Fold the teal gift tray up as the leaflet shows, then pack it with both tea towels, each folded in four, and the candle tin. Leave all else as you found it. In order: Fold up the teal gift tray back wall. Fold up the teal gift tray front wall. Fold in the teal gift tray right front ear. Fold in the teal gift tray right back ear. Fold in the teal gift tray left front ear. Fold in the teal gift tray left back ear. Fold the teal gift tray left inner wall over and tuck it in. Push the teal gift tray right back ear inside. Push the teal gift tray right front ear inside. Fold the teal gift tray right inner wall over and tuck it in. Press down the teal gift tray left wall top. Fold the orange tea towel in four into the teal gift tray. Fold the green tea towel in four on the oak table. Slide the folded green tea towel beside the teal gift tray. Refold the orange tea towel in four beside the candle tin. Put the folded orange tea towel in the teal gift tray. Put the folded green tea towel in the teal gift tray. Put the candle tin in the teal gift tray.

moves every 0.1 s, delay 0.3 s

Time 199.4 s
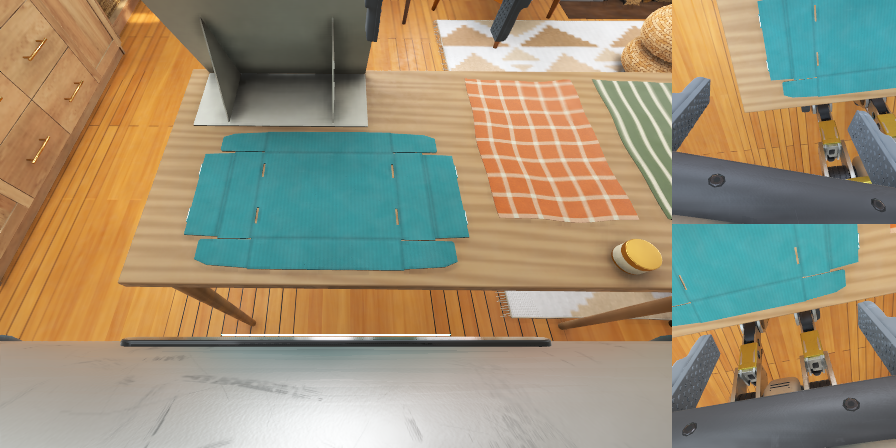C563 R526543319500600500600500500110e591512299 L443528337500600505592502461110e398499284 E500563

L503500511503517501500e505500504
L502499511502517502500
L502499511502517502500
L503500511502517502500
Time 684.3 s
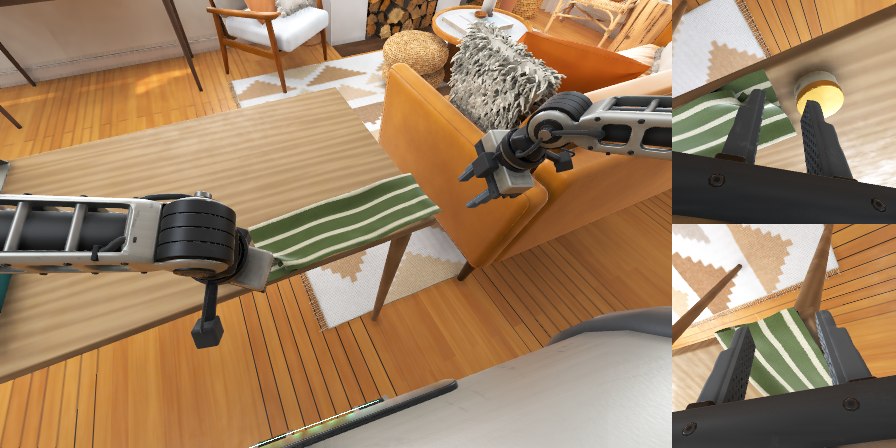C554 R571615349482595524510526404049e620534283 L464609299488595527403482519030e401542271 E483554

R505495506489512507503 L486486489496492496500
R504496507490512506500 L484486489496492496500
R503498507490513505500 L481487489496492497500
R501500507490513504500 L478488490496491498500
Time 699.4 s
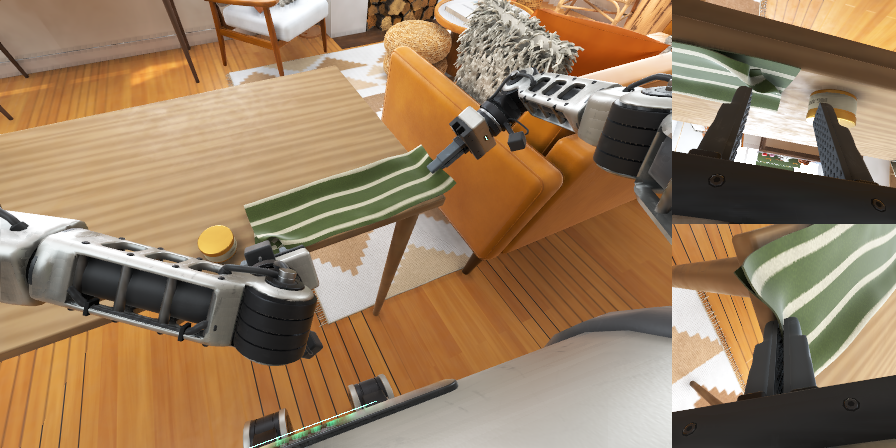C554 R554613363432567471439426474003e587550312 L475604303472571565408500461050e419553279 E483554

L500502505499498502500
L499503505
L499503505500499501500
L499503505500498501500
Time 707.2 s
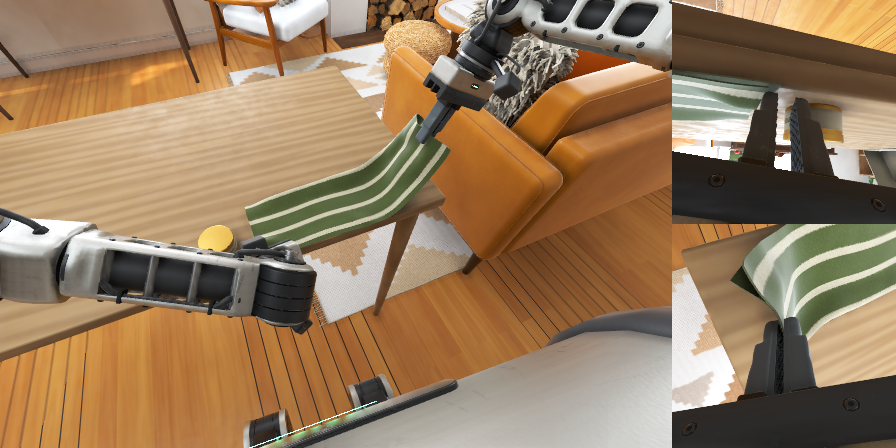C554 R542588357461591483417458464003e602530306 L465613310456569557415488449012e419556278 E483554

R485490493502500494500 L491479494497499496500e486475502
R485490493503500494500 L488482496495499493503e480471498
R485491493503500494500 L485486496494499492500
R485491493502500494500e490489506 L483487496494499492503
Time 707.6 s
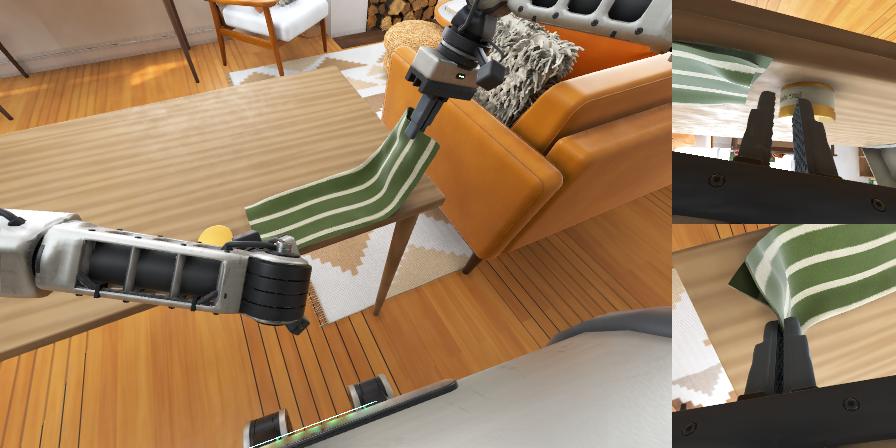C554 R536584354470595487413467463003e600527307 L464606308457571556414488450016e417552278 E483554

R484492492502500494500 L483487496494499492500
R484494492503500494500 L483487497494499491503
R483496492503500494500 L483488497494499491500
R483497492502500495500 L483488496494498491503
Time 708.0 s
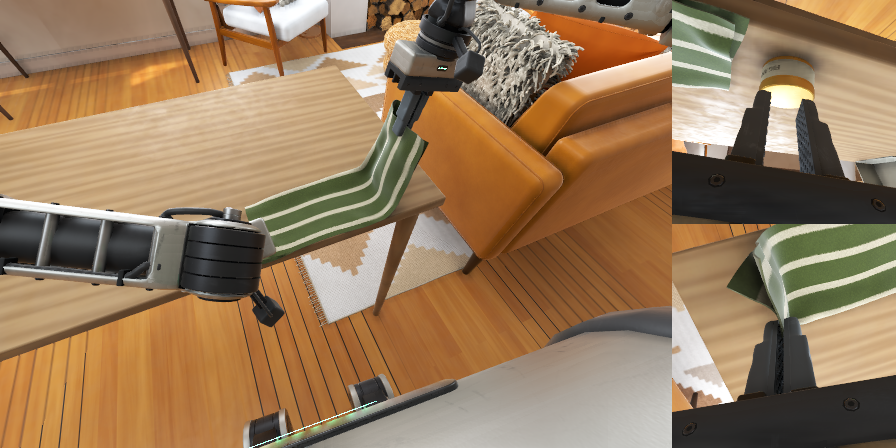C554 R529580351479597491411477462003e596523310 L458599306465579550414494449022e406542275 E483554

R483497492502500495500 L484487496494498492500
R483497492502500495500 L484486497494499492504
R482497492502500494500 L482487496494498492500
R482497492502500494500 L479488495494496493503
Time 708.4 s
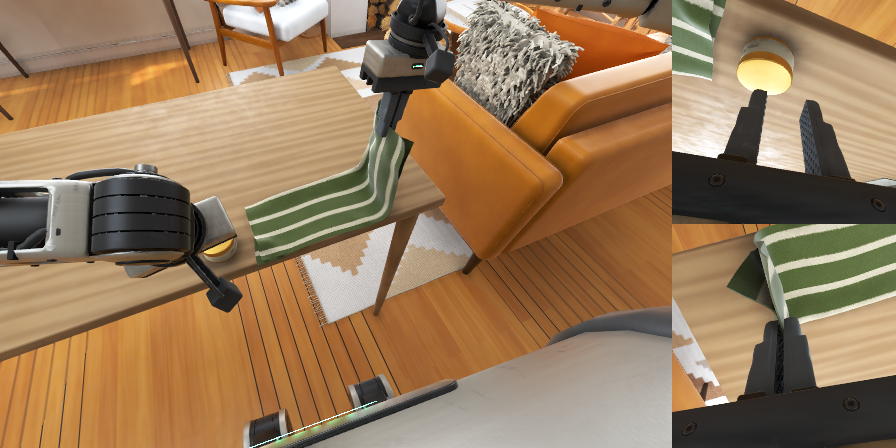C554 R522577347487599495409486461003e591520313 L451594304475587542415501448028e394537265 E483554

R482498492502500495500 L476489495494494494500
R483499492503500495500 L474489496495493495503
R483501492503500495500 L472488496495493496500
R483502492502500495500 L472488495495493496504
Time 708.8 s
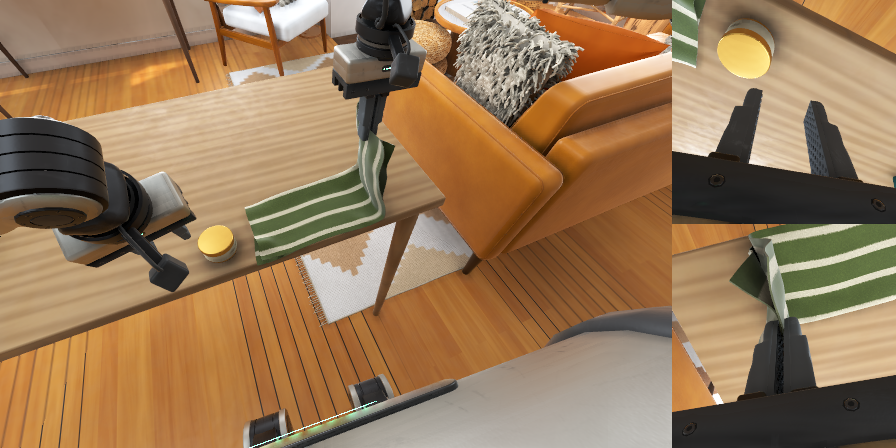C554 R514576344495600498408495461003e583518316 L443588302485593533417506445035e386533254 E483554

R483504492502500494500 L472488494494492496500
R483505492502500494500 L473489494494492496503
R483505492503500495500e477494503 L473489495495493496500
R484505492503500495500 L473489495495493496503
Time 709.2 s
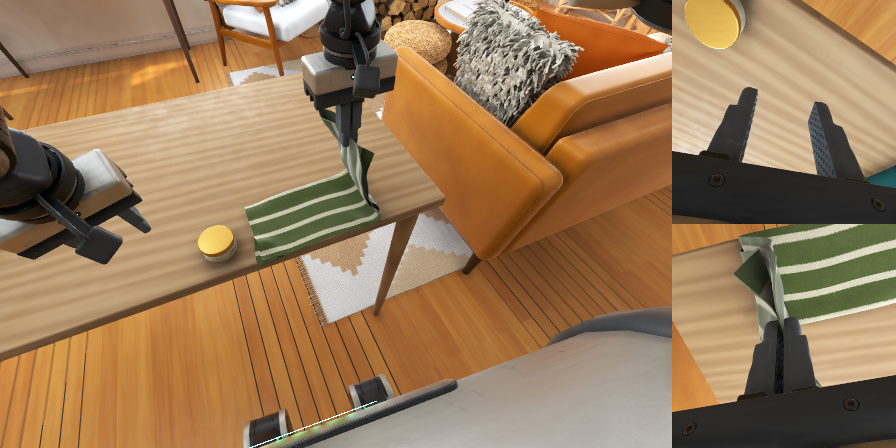C554 R507576340503600502408503461003e574516319 L431583300489596524424507436042e380531243 E483554

R483505492502500494500 L473488495495492496500
R483506493502500494500 L475489495495492496500
R484508493502500495500 L479491496495494497500
R485509493502500495500 L485493497496496498500
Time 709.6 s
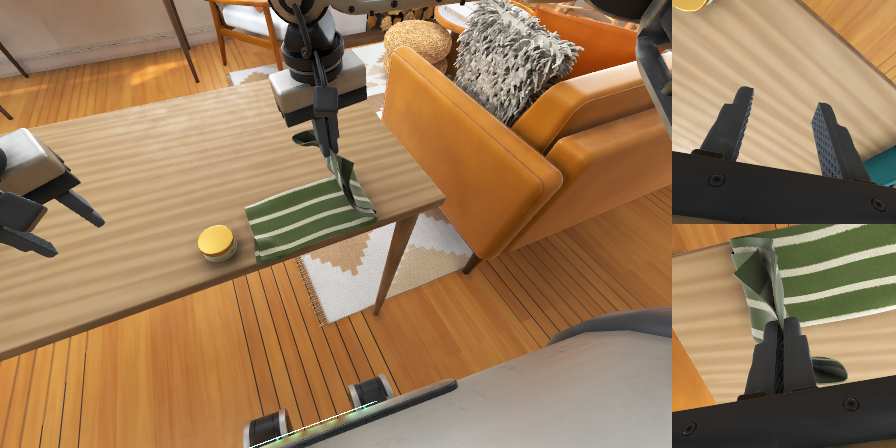C554 R499578337511599506409512461003e563514320 L419577298493599515432506427048e377529234 E483554

R485510493502500495500 L493496499
R485511493503500495500 L498499500500499500505
R486511493503499495500
R487512493502500496500
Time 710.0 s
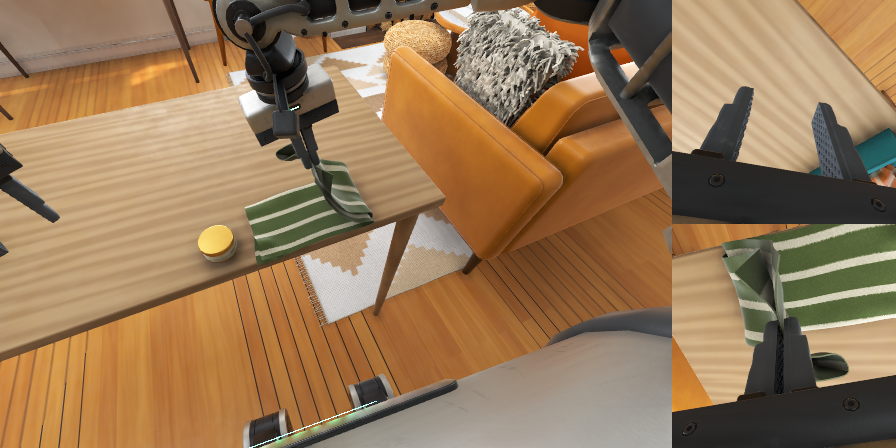C554 R492582334519598508410521462003e552514321 L410573296497600508439504421048e376528230 E483554

R486512493502500496500
R486512493502500495500 L500500500500500500505
R487513494502500495500 L500500500500500500497
R488514494502500496500
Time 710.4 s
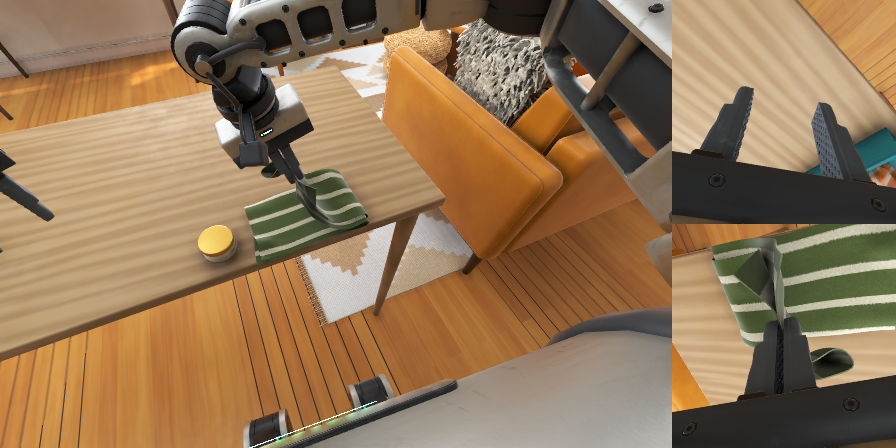C554 R486587331526596512412529462003e542517320 L410573296497600508440504420048e376528230 E483554

R488514495502500496500 L500500500
R488514494502500496500
R489515494502500496500
R489516495502500496500
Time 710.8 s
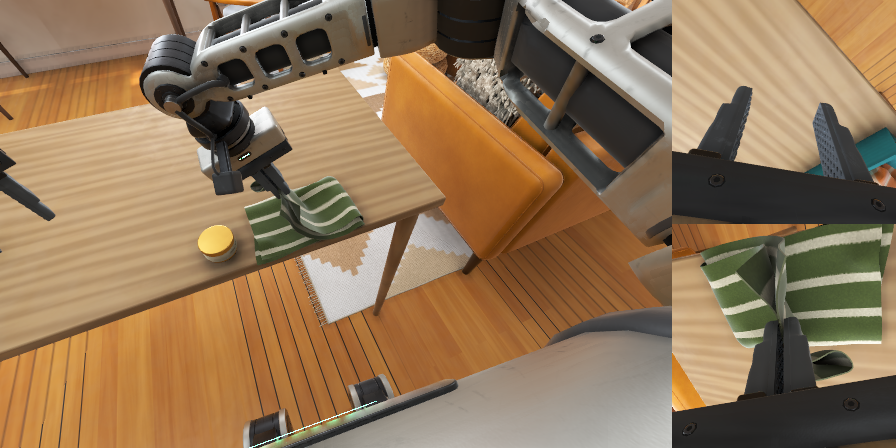C554 R480592328533593514414536463003e531520318 L410573296497600508440504420050e376528230 E483554

R489516496502500496500
R490515496502499496500
R493513496
R495510497501500498500
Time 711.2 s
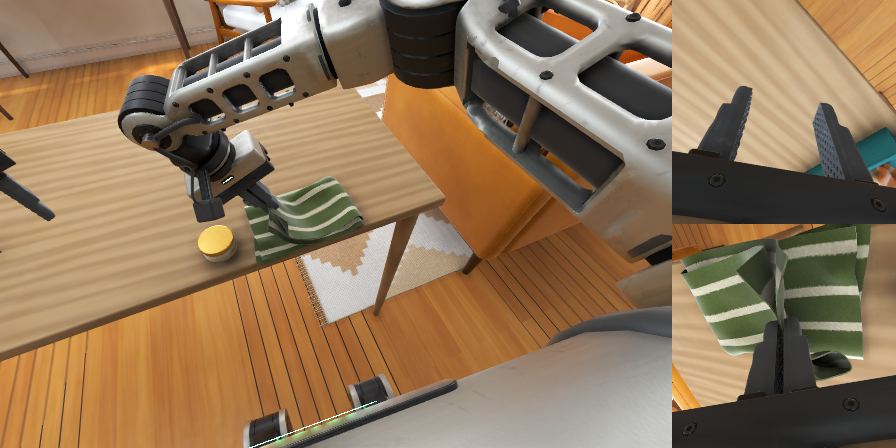C554 R475599326539591517416542465003e522525315 L410573296497600508440504420050e376528230 E483554

R498505499
hold
R500500500
hold
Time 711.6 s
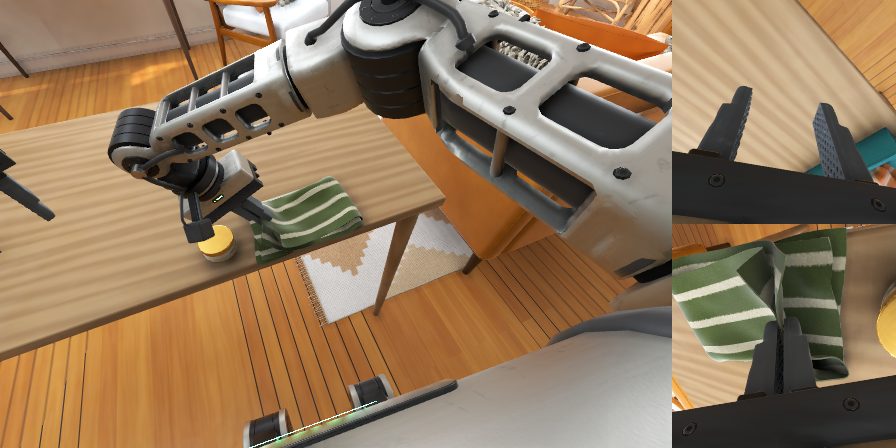C554 R472605324543589519419547465003e516530311 L410573296497600508440504420050e376528230 E483554

hold
R497507498501500496500
R494514496503500493500
R494514496504500492500
R496509498503500494500
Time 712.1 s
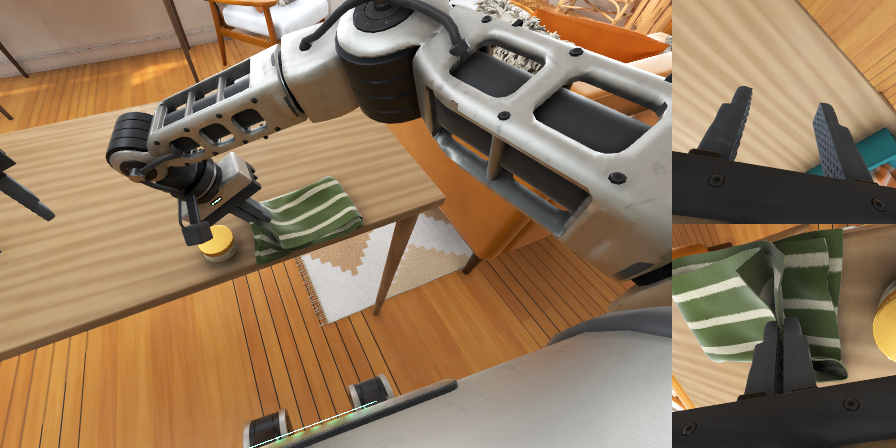C554 R472605324543588519419547465003e515530311 L410573296497600508440504420050e376528230 E483554

R498505499502500497500
hold
hold
hold
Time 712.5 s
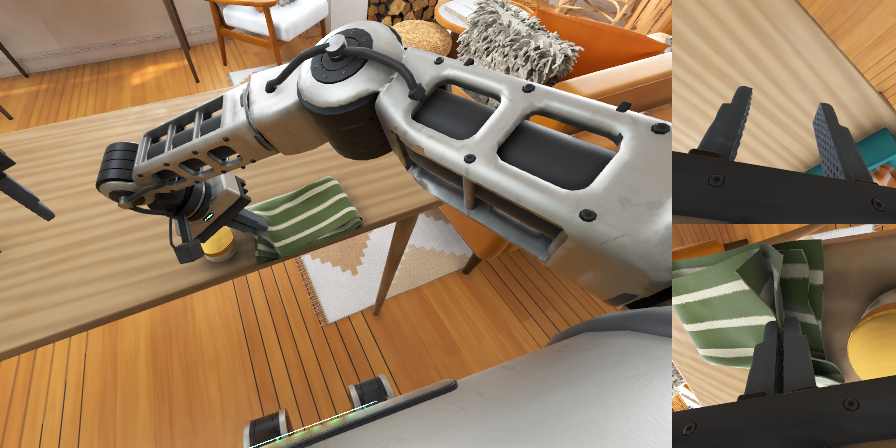C554 R469610323552583522424556468003e507536304 L410573296497600508440504420050e376528230 E483554

R500499501500500500515
R500499500500500500519
R500498500
R499498500
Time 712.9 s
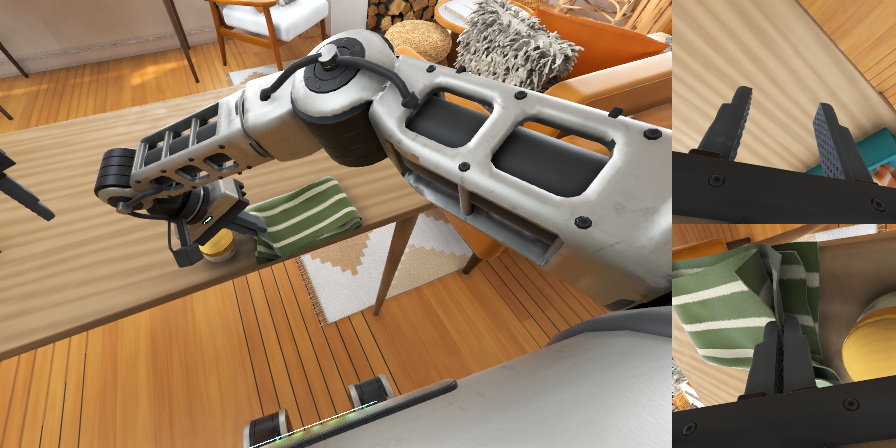C554 R469611322552582523424557468003e506536304 L410573296497600508440504420050e376528230 E483554

R496496499499500500500
R493494497499500502500
R491491495498500504500
R490489495497500506500
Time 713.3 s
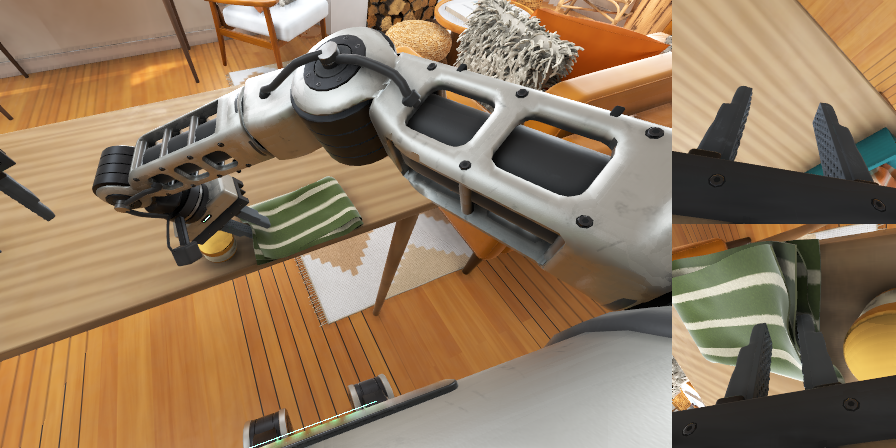C554 R469610323552582523424557468022e506536304 L410573296497600508440504420050e376528230 E483554

R491485496496500509500
R494482496496500511505
R499483497496500509500 L500500500
R504485499496499507500
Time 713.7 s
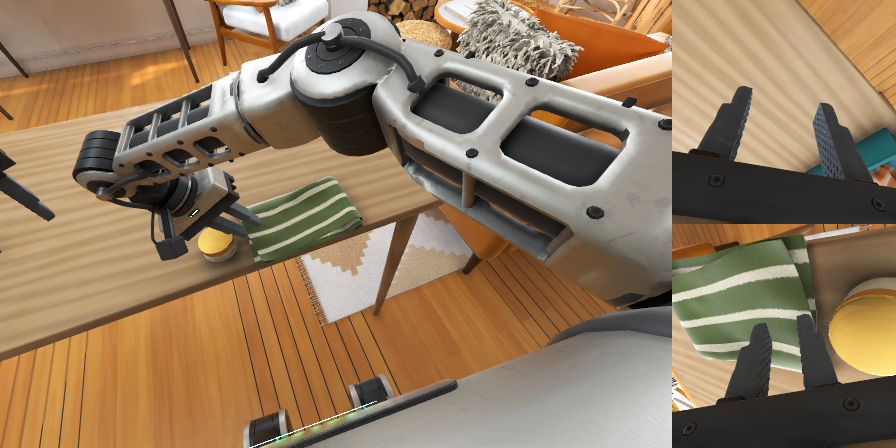C554 R465605321546586520420550466022e507534304 L410573296497600508440504420050e376528230 E483554

R509482500496498508500
R513478500495498510504
R515478501495498511500
R518481502495497509503
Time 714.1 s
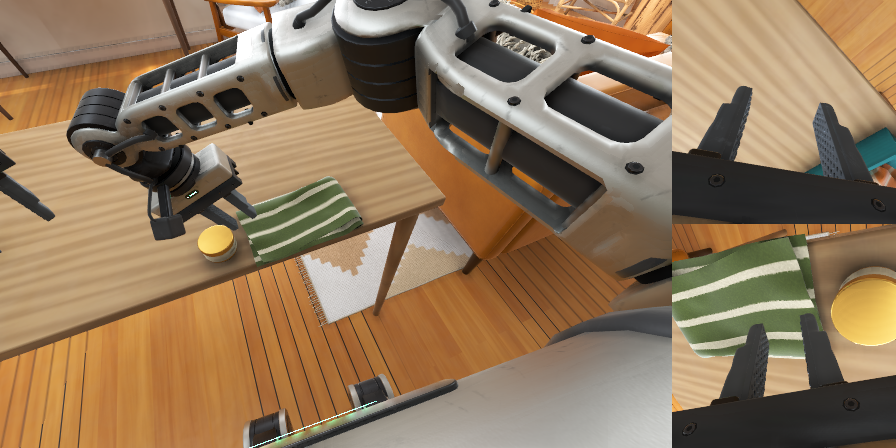C554 R465598320534593515415537462027e514527310 L410573296497600508440504420050e376528230 E483554

R524487504497494507500
R529492506499492505503
R532496507500491504500
R533498507500490504503
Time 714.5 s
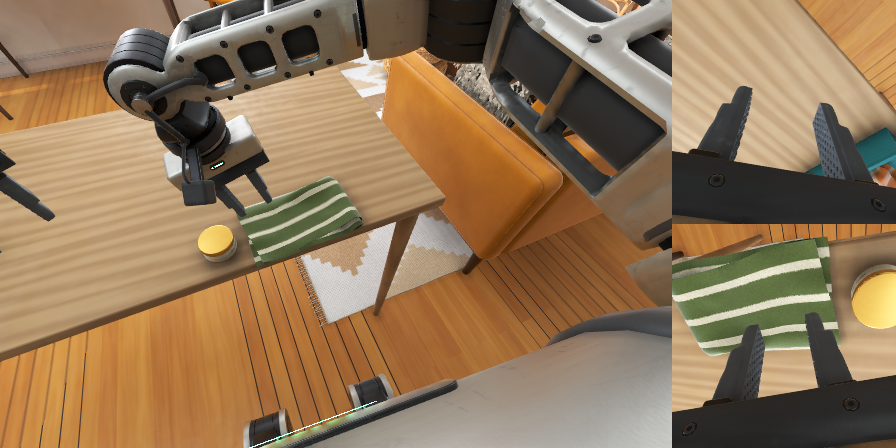C554 R472589320519598510413521456034e530520318 L410573296497600508440504420050e376528229 E483554

R535499507501490504500
R535499507501490504503
R535499508500490503500
R535498508501490503503e544497494
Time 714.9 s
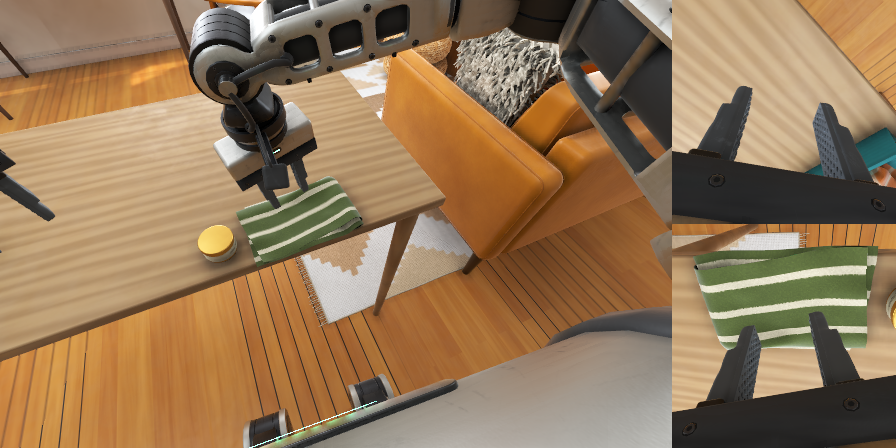C554 R486587323510599512418515444040e549518321 L410573296497600508440504420050e376528229 E483554

R535498507501490503500e544497491
R535498507501490504503e544501488
R535499507500490504500e544504485
R533499507501491503500e542503483
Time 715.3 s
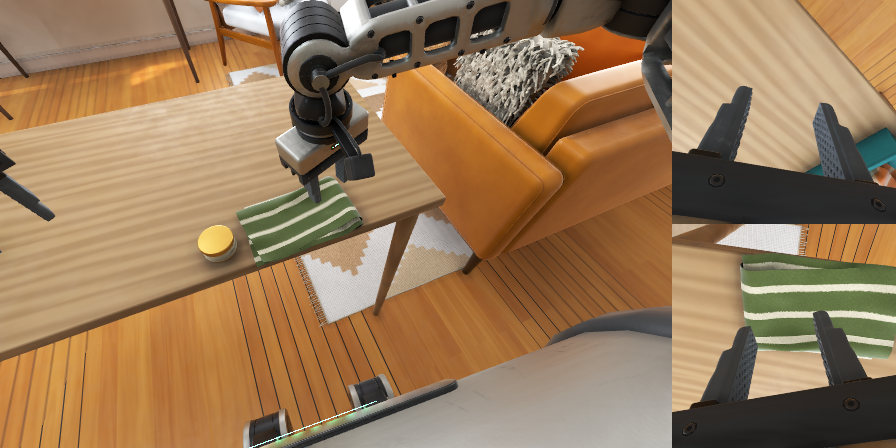C554 R502587326502599515427512433046e569517320 L410573296497600508440504420050e376528229 E483554

R527499505501493502500
R519498504500494502500
R510499502
R503500501500499500504
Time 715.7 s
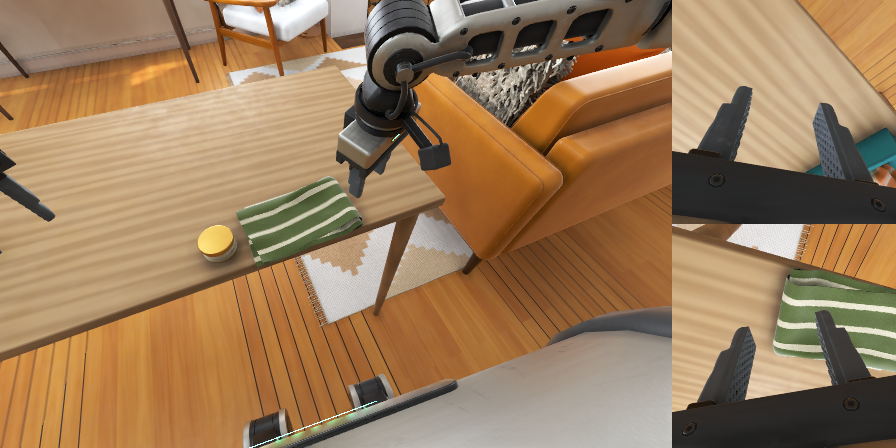C554 R516586329495599516437509423049e588518314 L410573296497600508440504420050e376528229 E483554

hold
R500500500500501500497
R500500500
R500500500500500500500
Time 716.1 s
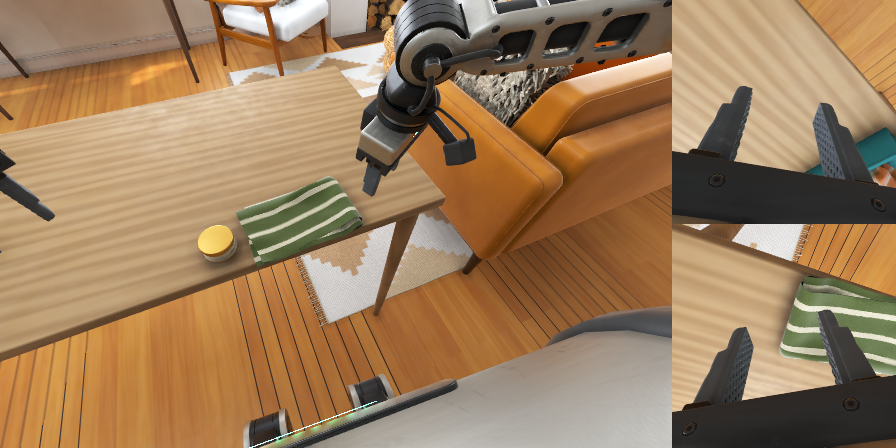C554 R520586330493598516440509420053e594519310 L410573296497600508440504420050e376528230 E483554

hold
hold
E507499
E527494
E558487
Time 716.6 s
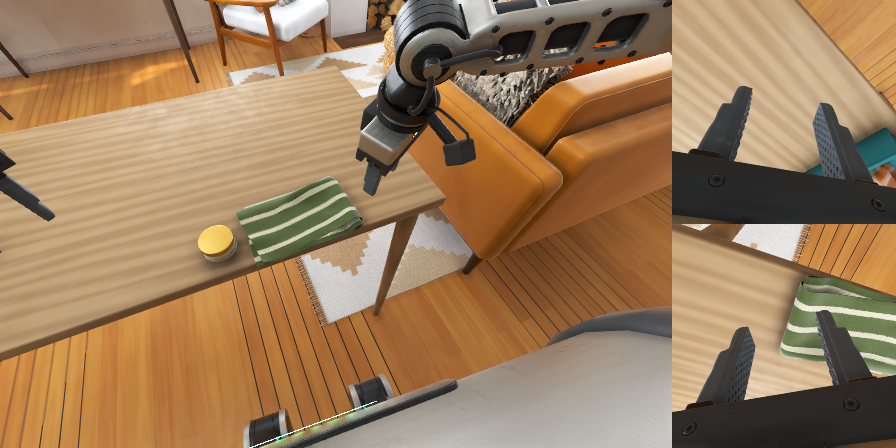C554 R520586330493598516440508421050e594519310 L410573296497600508440504420050e376528230 E483554

E592480
E620474
E638470
E645469
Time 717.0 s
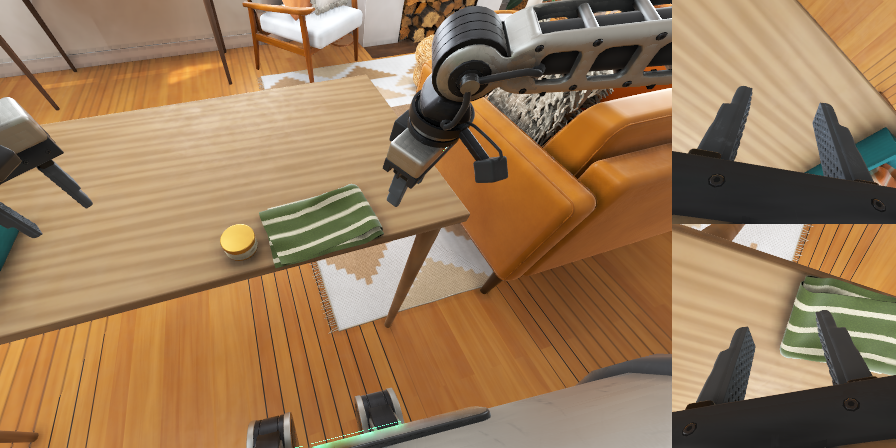C552 R534586326495598517429508430050e605520296 L420574308498600508429504429050e377528247 E491553

E640470
E623473
E595479
E559487
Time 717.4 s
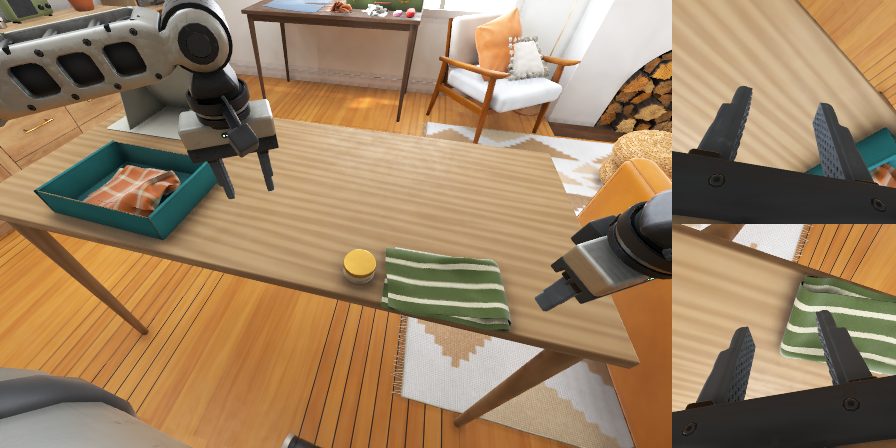C545 R583589291505598517402508481050e625522226 L478577339503600508402504481050e409531312 E525545

hold
hold
hold
hold
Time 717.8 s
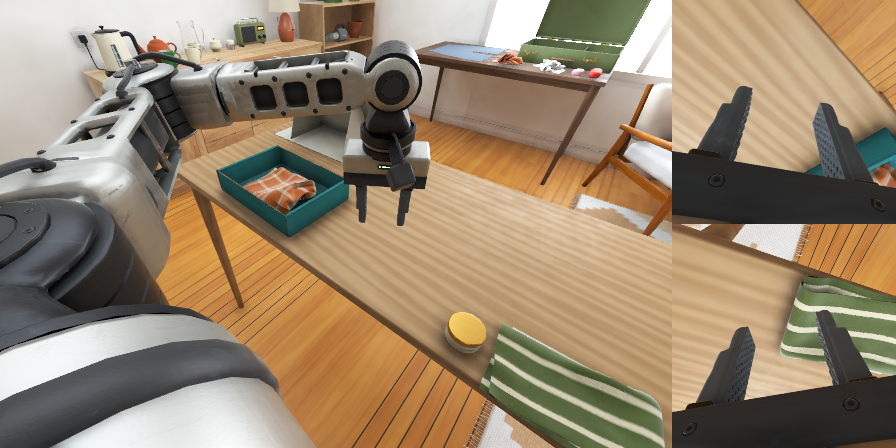C540 R601591254511598513402508520050e615524178 L523579339506600506402504520050e449533341 E547540

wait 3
E487503
E461509
E427517
E395524
